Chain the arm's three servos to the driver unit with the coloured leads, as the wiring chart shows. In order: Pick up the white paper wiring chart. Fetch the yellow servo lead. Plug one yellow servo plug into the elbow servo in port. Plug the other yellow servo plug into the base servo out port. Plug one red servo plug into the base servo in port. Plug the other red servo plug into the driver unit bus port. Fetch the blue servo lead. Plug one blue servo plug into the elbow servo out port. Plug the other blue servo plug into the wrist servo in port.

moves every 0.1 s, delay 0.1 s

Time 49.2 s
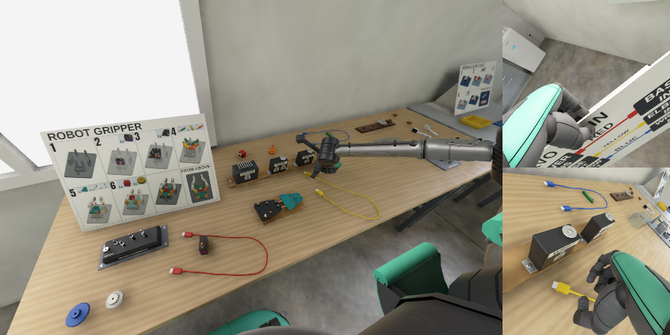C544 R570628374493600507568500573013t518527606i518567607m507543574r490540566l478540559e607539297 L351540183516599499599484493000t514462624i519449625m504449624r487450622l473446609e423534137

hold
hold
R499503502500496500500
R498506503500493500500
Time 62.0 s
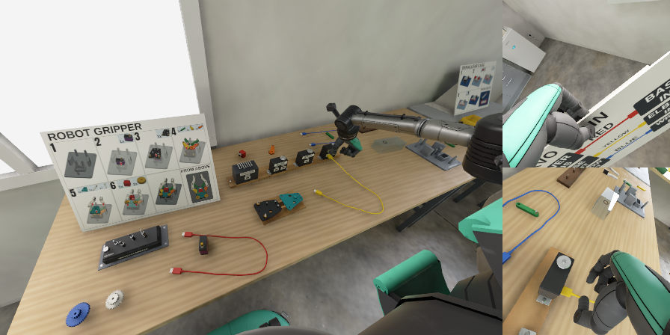C544 R594616394483598512594512532012t517528607i517566608m506544574r490540566l479539559e603539302 L351540183516599499599484493000t514462624i519449625m503448624r487450622l473446609e423534138

hold
hold
hold
hold
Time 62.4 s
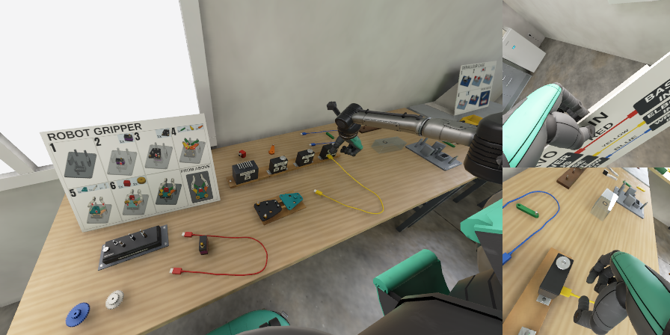C544 R594616393483598511594512532012t517528607i517566608m506544574r490540566l479539559e603539302 L351540183516599499599484493000t514462624i519449625m503448624r487450622l473446609e423534137

R500499501
hold
hold
R499500500
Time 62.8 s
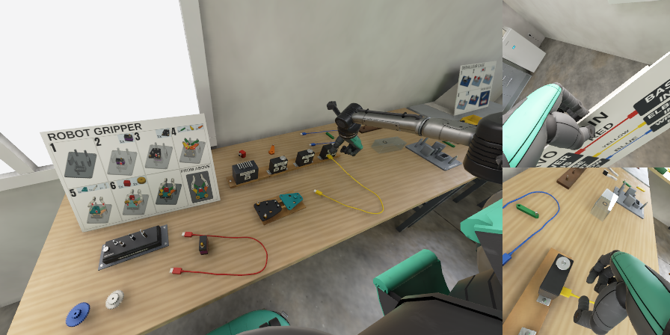C544 R594616394483598511594512532012t517528607i517566608m506544574r490540566l479539559e602539302 L351540183516599499599484493000t514462624i519449625m503448624r487450622l473446609e423534137

hold
R499500498500499500500t500499500i500501500
R494501487500495499500
R489501474500489498500
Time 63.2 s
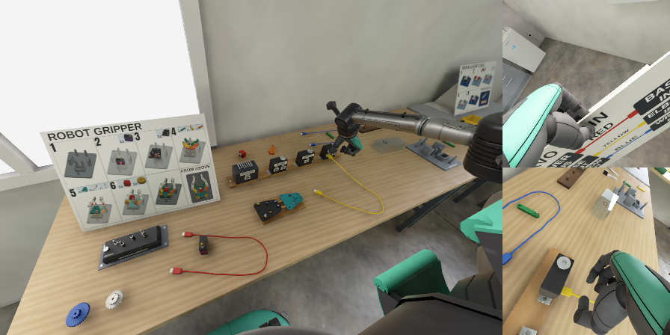C544 R593616393483598511594512533012t517528607i517566608m506544574r490540566l479539559e604539301 L351540183516599499599484493000t514462624i519449625m503448624r487450622l473446609e423534137

R484502463501484496500
R481502457501482496500
R479503454501481496500
R479503454500480496500
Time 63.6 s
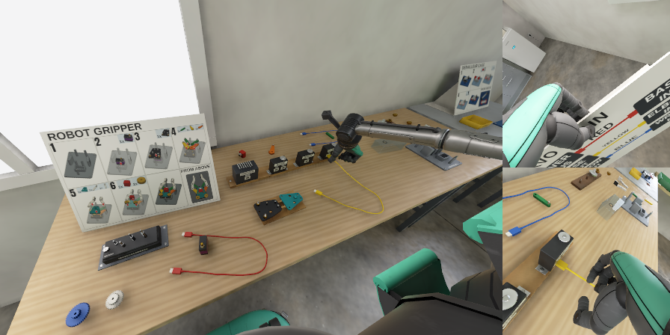C544 R586616378487599510584506553013t517527607i517567608m506544574r490540566l479539559e614539289 L351540183516599499599484493000t514462624i519449625m503448624r487450622l473446609e423534138

R479503454500480496500
R479504455499481497500
R481510459499482497500
R484517466500485498500
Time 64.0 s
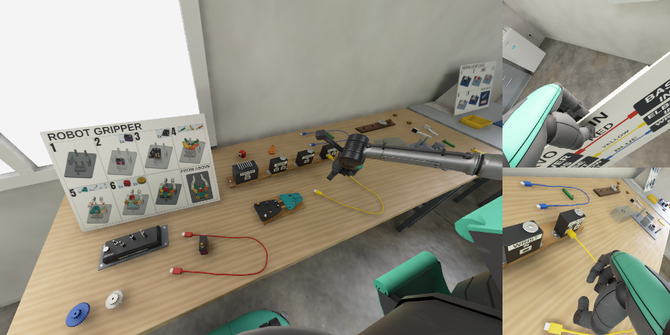C544 R578618359491599507567501574013t517527607i517567608m506544574r490540566l479539559e620539277 L351540183516599499599484493000t514462624i519449625m503448624r487450622l473446609e423534138

R491524479500491499500
R497526492
R500518499
hold
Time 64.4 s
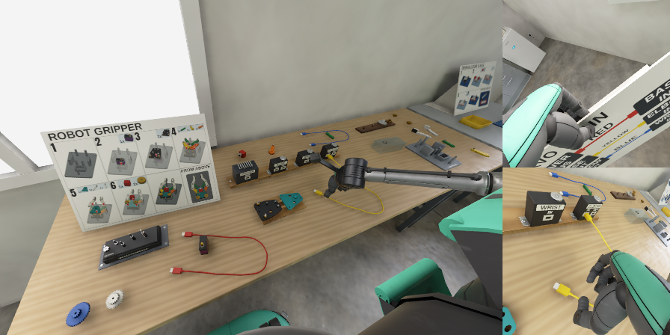C544 R574627351492599506558500582013t517527607i517567608m506544574r490540566l479539559e620539278 L351540183516599499599484493000t514462624i519449625m503448624r487450622l473446609e423534138

hold
R500499500
hold
hold
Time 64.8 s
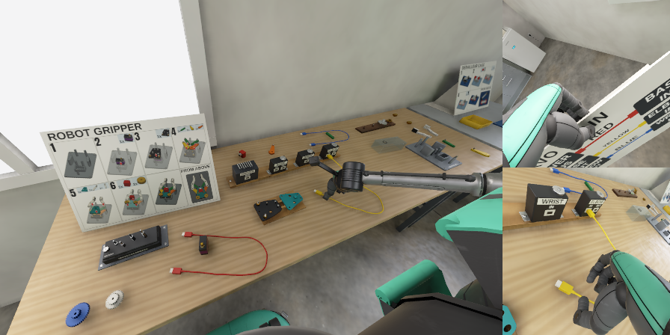C544 R574628351492599506558500581013t517527607i517567608m506544574r490540566l479539559e620540278 L351540183516599499599484493000t514462624i519449625m503448624r487450622l473446609e423534138

R500500501
R500500502
hold
hold
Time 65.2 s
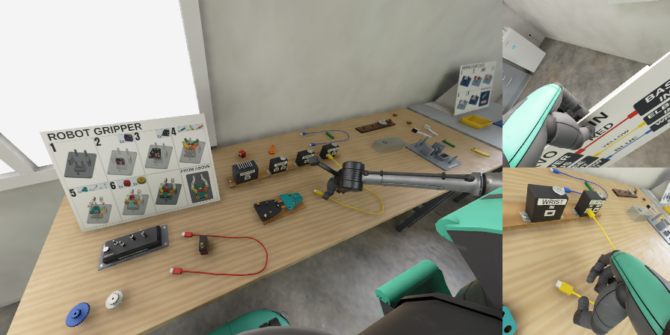C544 R574628352492599506558500581013t517527607i517567608m506544574r490540566l479539559e620540278 L351540183516599499599484493000t514462624i519449625m503448624r487450622l473446609e423534137

hold
R499502500
R498507501500499500500
R498513501500498499500
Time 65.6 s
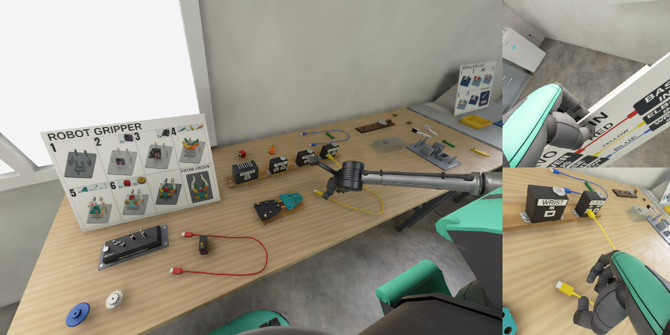C544 R574629352492599506558500581013t517527607i517567608m506544574r490540566l479539559e619540279 L351540183516599499599484493000t514462624i519449625m503448624r487450622l473446609e423534138

R499516502500498499500
R499515501
R500511500500499500500
R500507500
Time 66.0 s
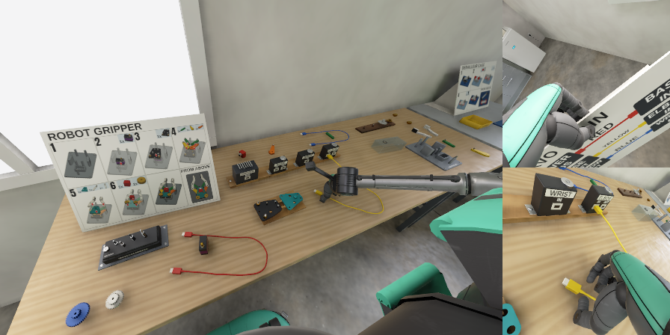C544 R573635352492600506556500583013t517527607i517567608m506544574r490540566l479539559e618541282 L351540183516599499599484493000t514462624i519449625m503448624r487450622l473446609e423534137

R500503500
hold
hold
hold
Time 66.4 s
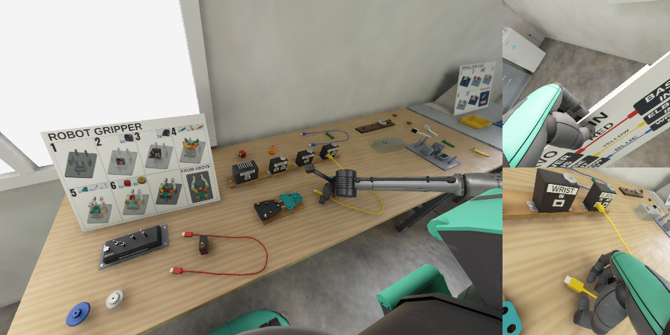C544 R573636353492600506556499583013t517528606i517567607m506544574r490540566l479539559e618541283 L351540183516599499599484493000t514462624i519449625m503448624r487450622l473446609e424534138

hold
Rt500502501i500498501
R501501500t500505500i500496500
Ri500495500
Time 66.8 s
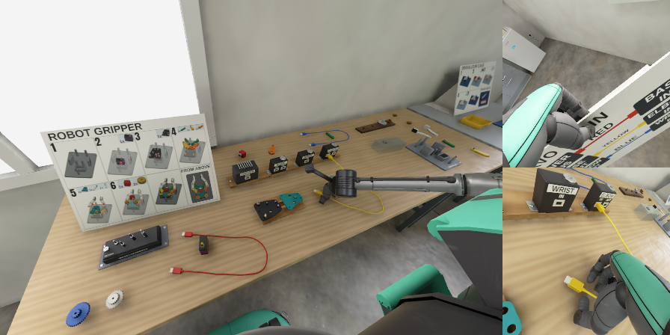C544 R573635352492600506556499583012t517528606i517566608m506544574r490540566l479539559e618541283 L351540183516599499599484493000t514462624i519449625m503448624r487450622l473446609e424534138

Ri500495500
Ri500496500
Ri500496500
Rt500502500i500496500
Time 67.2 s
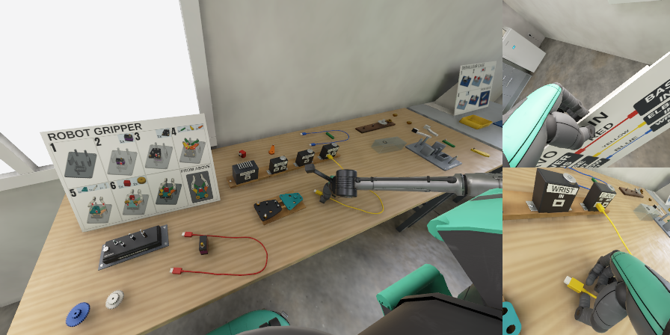C544 R573635352492600506556499583005t517533606i518561607m506544574r490540566l479539559e618541282 L351540183516599499599484493000t514462624i519449625m503448624r487450622l473446609e423534138

Rt500503500i500496500
Ri500496501
Rt500503501i500496501
R500502500i500496501
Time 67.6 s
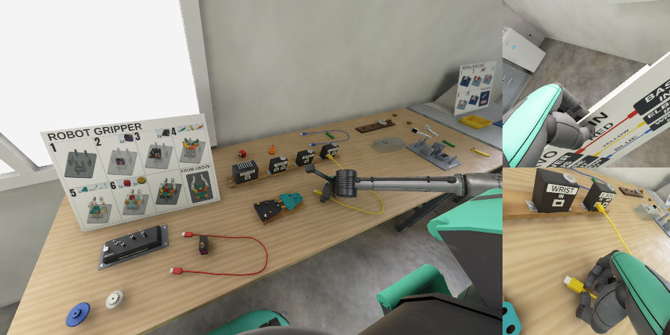C544 R573635352492600506556499583000t517535606i519557607m506544574r490540566l479539559e618541282 L351540183516599499599484493000t514462624i519449625m503448624r487450622l473446609e423534138

R500502499t500503500i500495500
Rt500503500i500495500
R500501499
Rt500504500i501496499
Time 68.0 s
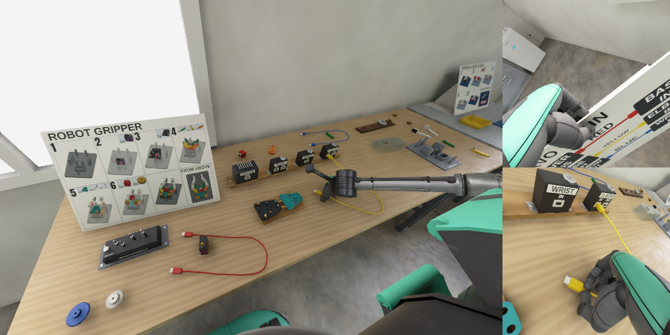C544 R573635352492600506556499583000t517538606i519552608m506544574r490540566l479539559e618541282 L351540183516599499599484493000t514462624i519449625m503448624r487450622l473446609e424534138

Rt500504500i501495499
R501502500t500500499i500499499
Rt500503498i500497498m500500499
R501501500t501506497i501494497m500500497r500500497l500500498
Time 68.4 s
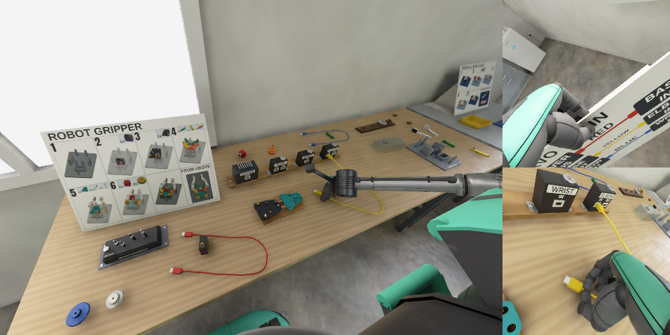C544 R573635352492600506556499583000t517538607i519552608m506544574r490540566l479539559e618541282 L351540183516599499599484493000t514462624i519449625m503448624r487450622l473446609e424534138

R500501500t501508496i501493496
Rm500500497r500500497l501500497
Rm500500497r500500497
Rm500500497r500500497l501501498
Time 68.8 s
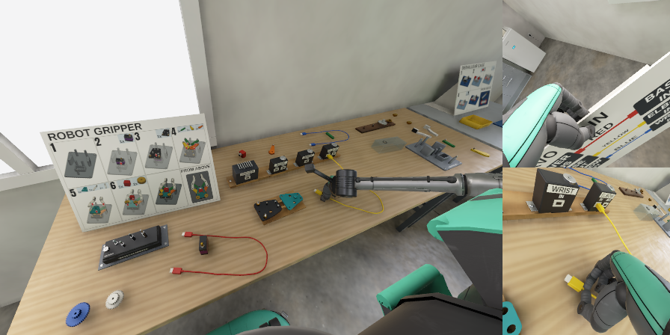C544 R573635352492600506556500583000t517538606i519551608m506544571r490540563l479539557e618541282 L351540183516599499599484493000t514462624i519449625m503448624r487450622l473446609e423534138

Rm500500497r500500497l500500498
R501501500m500500497r500500497l500500498
R500499500m500500497l500500498 Lm501502499
R500488500m500500497r500501497l500501498
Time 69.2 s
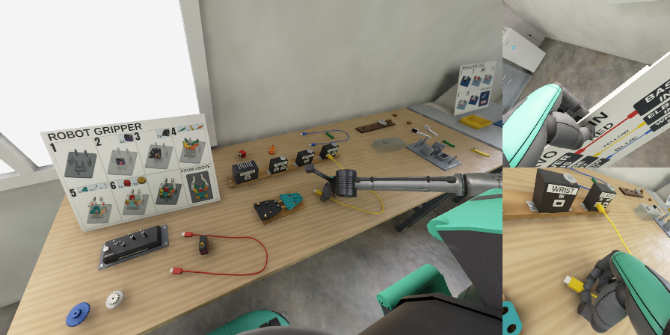C544 R573635352492600506556500583000t517538606i519551608m506544568r490540560l479540554e618541282 L351540183516599499599484493000t514462624i519449625m503448624r487450622l473446609e424534138

R499477500500501500500m500500497l500501498
R494476500501506501500
R487483500501512501500m500501498r499501499l500501499
R481491502502516500500l500501499
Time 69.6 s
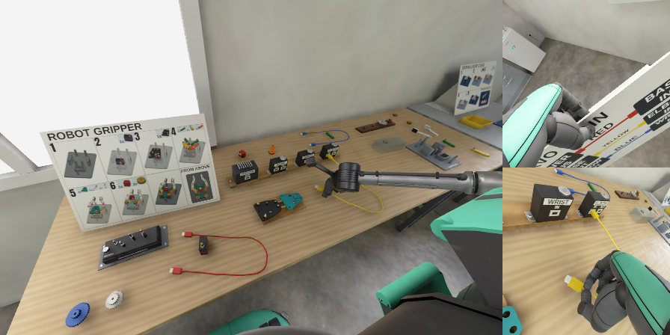C544 R572628352492599507560499580000t517539606i519551608m507544564r491541557l479541552e618540281 L351540183516599499599484493000t514462624i519449625m504448624r487450622l473446609e423534138

R479496502502518500500r499501499
R479498502502518500500r500502499
R480498501502518500500
R480497501503518500500
